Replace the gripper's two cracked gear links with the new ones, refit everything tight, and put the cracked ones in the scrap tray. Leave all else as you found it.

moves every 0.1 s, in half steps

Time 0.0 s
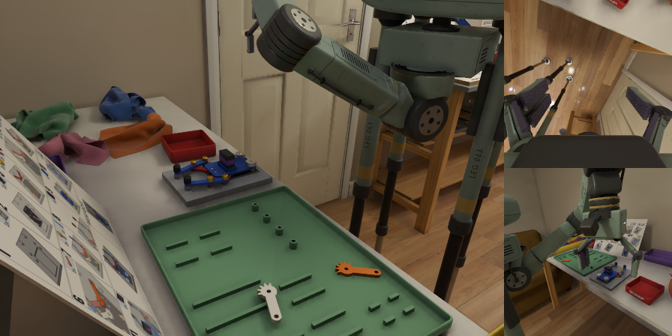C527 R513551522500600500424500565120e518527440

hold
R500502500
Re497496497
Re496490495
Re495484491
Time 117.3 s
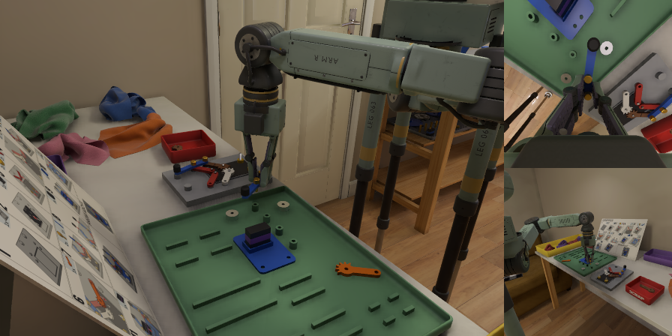C527 R503588421500600500409500541014e584533376

R415504558500602500500
R419506553500596500500
R426510546501584502500
R441514536500566503500
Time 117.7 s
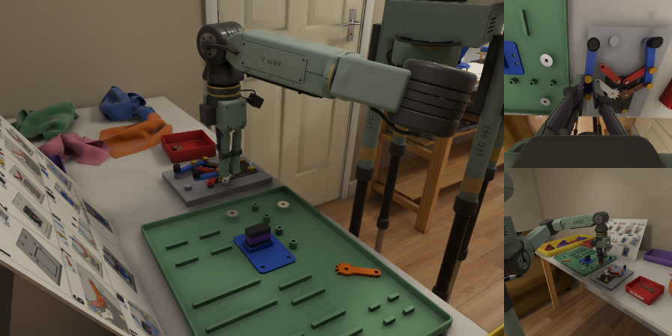C527 R487590431501600501452500588014e562538380

R463518522500542503500
R482518513498522501500
R494512505
R500506503501502502500
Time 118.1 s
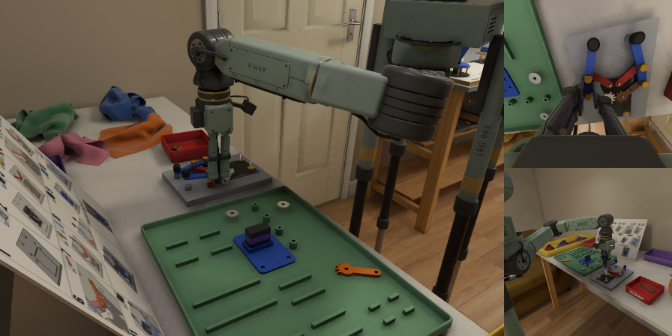C527 R483593434500600500465500594014e556540382

R501502502501500502500
hold
hold
hold
hold
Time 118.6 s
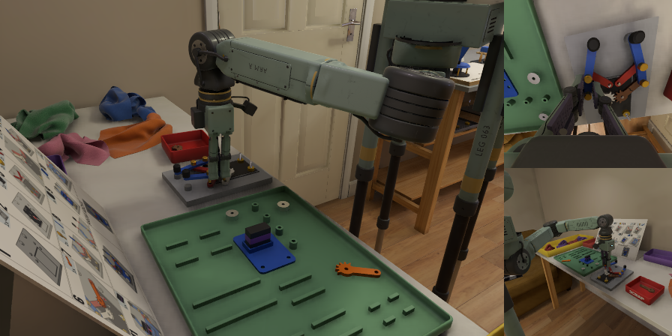C527 R483593434500600500466500594014e557540382

R497502500504500489500
R493502501508500479500
R493502501507500481500
R496502501504500489500
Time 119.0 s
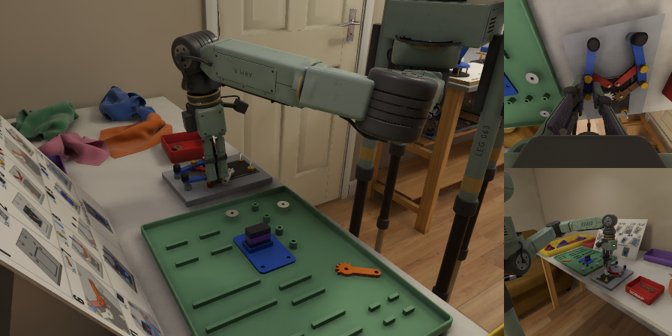C527 R482593434511599504465500594014e552541384

R498502501
hold
R502502499
R504500499
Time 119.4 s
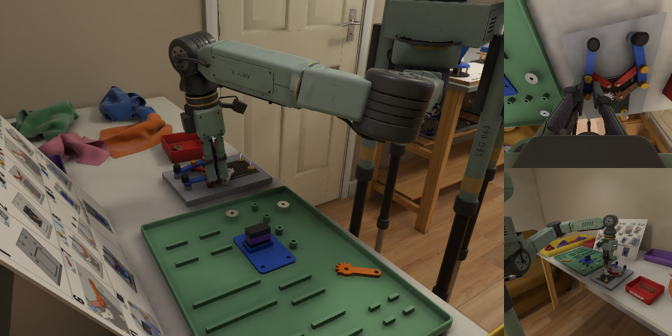C527 R482594434512599505466500594014e551542385

R504498499
R504496499
hold
hold
hold
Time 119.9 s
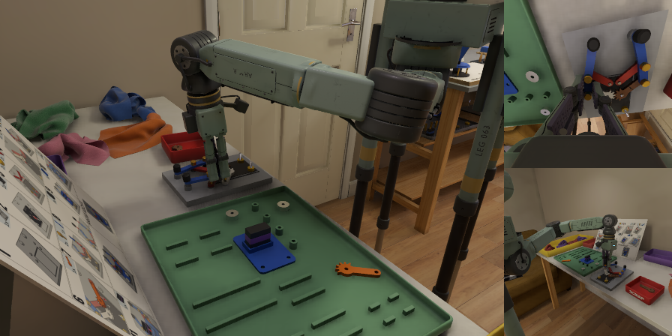C527 R483593434512599505466500594014e552541384

R499502498
R502502499498500504500
R503502500496500511500
R504502502495500515500
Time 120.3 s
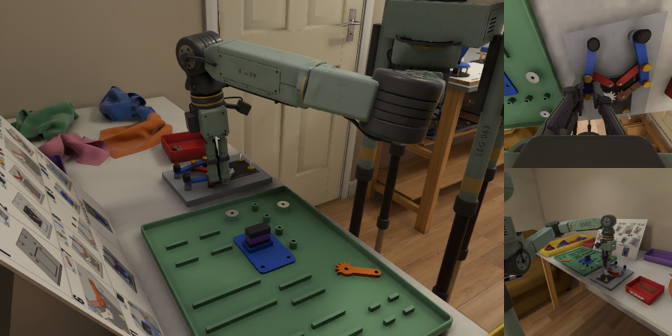C527 R483594434507600503466500594014e554541383

R503502503495500515500
R503502503496500511500
R501502502498500507500
R500506503
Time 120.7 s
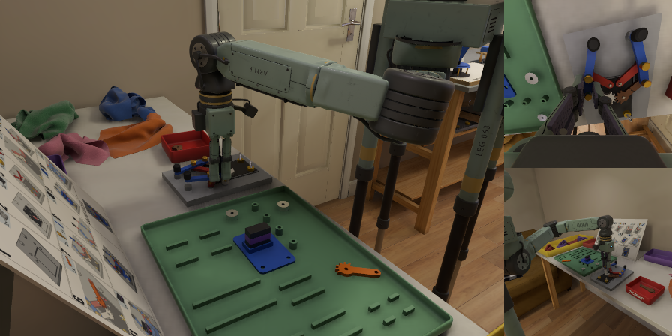C527 R484594434500600500466500594014e557541382

R498508501
R498510501
R500510500
R500508500
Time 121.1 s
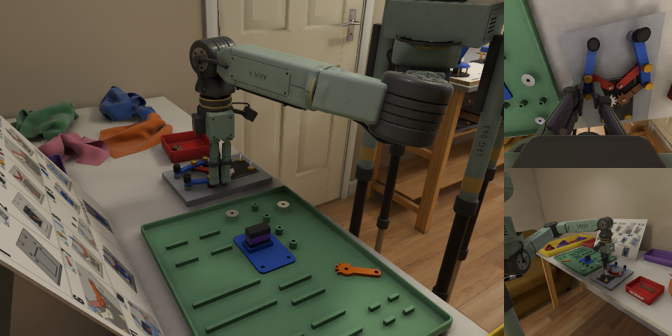C527 R483596435500600501466499594014e557542382

R500506500
R500504500
hold
hold
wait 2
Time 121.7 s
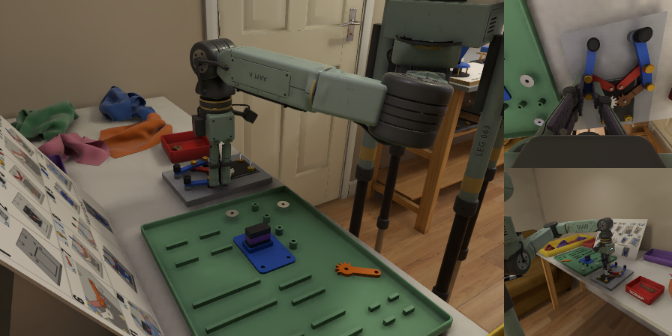C527 R483597435500600500466499594014e557542382

R500500500500500500510
hold
hold
hold
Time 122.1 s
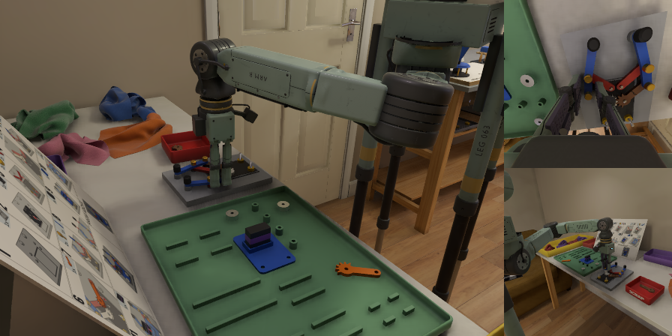C527 R483597435500600500466499594024e557542382

R500498500
R500492500
R498478501500498500500
R495460504500496500500
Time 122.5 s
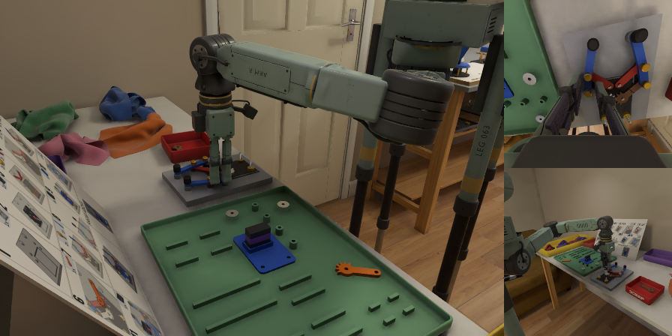C527 R483594435500600500465499594024e557541382

R488458516500490500506
R478470535500482500500
R465484554499474498500
R456494571499464498496
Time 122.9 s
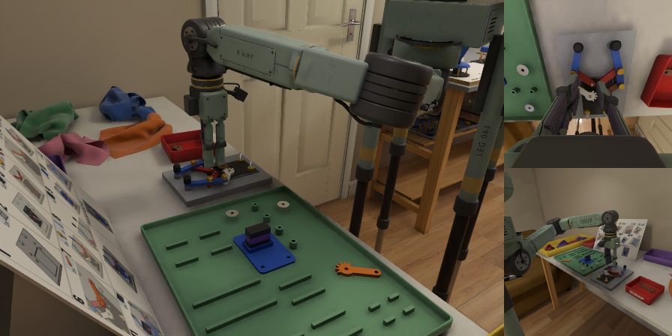C527 R478588443500600500451500587030e550537386

R455504574500464500500
R462510560501470502500
R473512542501478502500
R486514523500486500500
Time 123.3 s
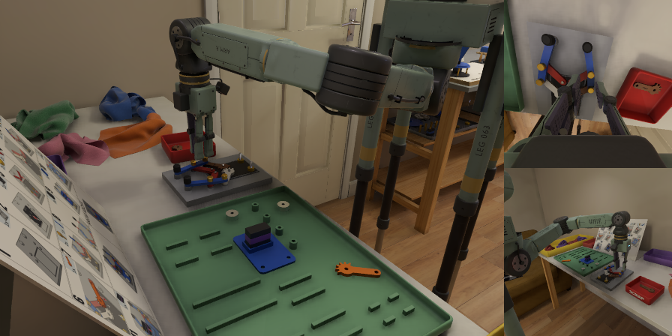C527 R471590454501600500435500576026e539535394

R494512508
R498508501
hold
hold
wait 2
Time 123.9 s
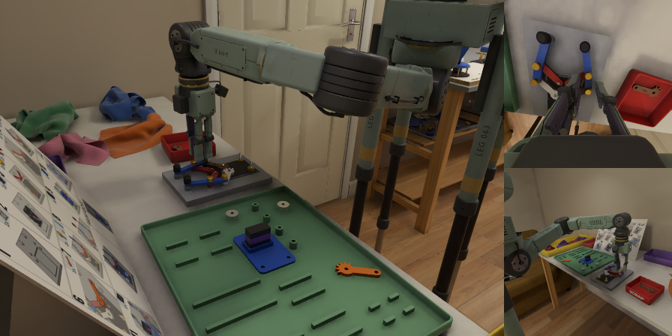C527 R470591455500600500434500575026e538536395

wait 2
R500504500
R498510501
R500516503
R501516502
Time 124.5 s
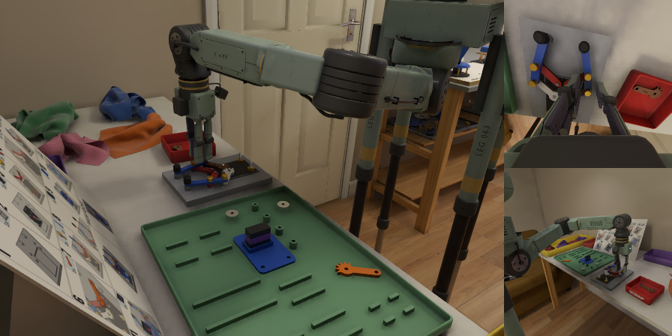C527 R470593455500600500434500575026e537537395

R500514500
R499512498
R500510500
R503508500
